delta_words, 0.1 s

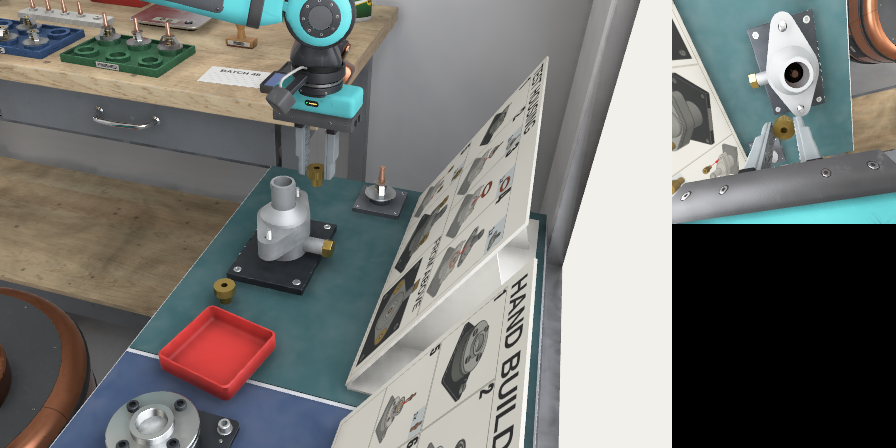R -16 451 781, -1 100 0, -95 -1 32, 27. Camera 569, 1 57 82, 100 -3 0

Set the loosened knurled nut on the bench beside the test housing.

R right 24 down 25 near 4 cw 27 tipright 1 close 27
